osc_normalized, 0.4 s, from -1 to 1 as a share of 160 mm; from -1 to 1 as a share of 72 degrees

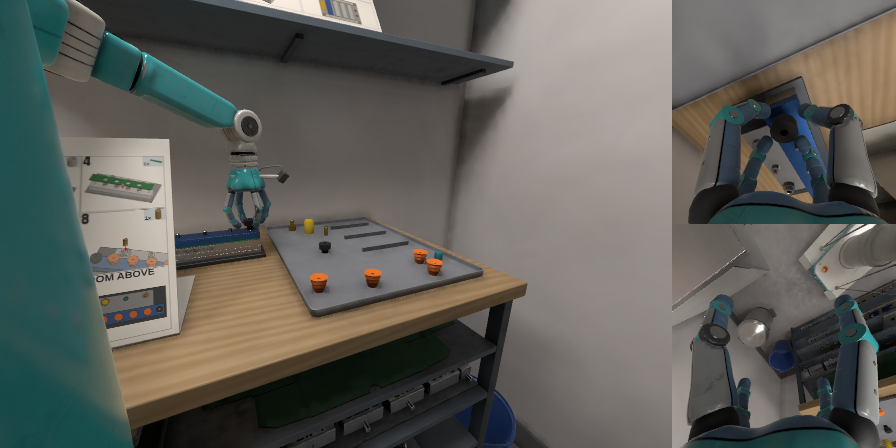R 448 -180 1044, 0 0 -100, 0 100 0, 126, tips 0 -73 123, 72 0 123, 0 72 123, -72 0 123. L 361 664 966, 1 0 -100, 9 -100 0, 44, tips 0 29 123, 28 0 123, 0 -28 123, -28 0 123. Base. Head 50 15. Camera 137 72 1119, 62 74 -26, 77 -64 0

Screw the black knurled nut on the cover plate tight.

[0.000, 0.000, 0.000, 0.000, 0.000, 0.000, -1.00, 0.000, 0.000, 0.000, 0.000, 0.000, 0.000, 0.000, 0.000, 0.000, 0.000, 0.000, 0.000, -0.002, -0.003, -0.005, -0.002, -0.002, 0.270, 0.62, 0.000, -0.055, 0.000, -0.053, 0.000, -0.001, 0.000, 0.051, 0.001, 0.061, 0.000, -0.002, 0.000, 0.000, 0.000, 0.000, 0.000]
